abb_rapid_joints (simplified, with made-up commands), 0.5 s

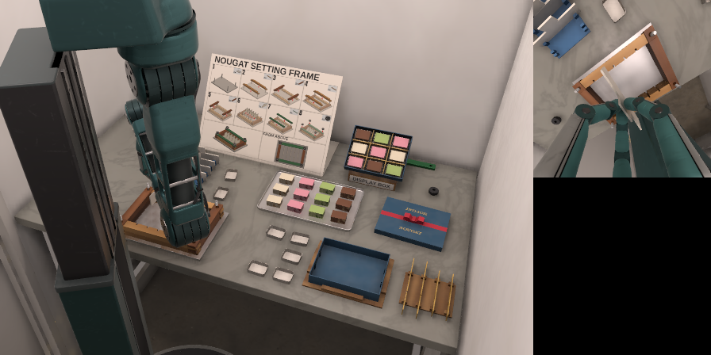R joints -108 -8 140 -16 -97 -165, 31 255 152, 4 -5 -100, -9 -99 5, 1, tips 0 -8 152, 10 6 153, -7 4 152. Torso joints 796. Base. Camera 119 -835 1012, 13 77 -63, 99 -17 0
MoveAbsJ [-107.9,-8.0,139.8,-15.5,-97.2,-164.6], v10, fine, tool0;
g_MoveTo 1.1;
Set_thumb [0.0,-7.5,151.9];
Set_index [9.8,5.7,153.1];
Set_middle [-6.7,3.8,152.1];
Set_torso [796.0];
Set_base [0.0,0.0,0.0];

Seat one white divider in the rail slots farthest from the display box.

MoveAbsJ [-116.3,-7.2,130.0,-16.8,-89.5,-158.8], v150, fine, tool0;
g_MoveTo 0.0;
Set_thumb [0.0,-1.4,148.6];
Set_index [-1.0,-0.7,147.2];
Set_middle [0.7,-0.8,147.5];
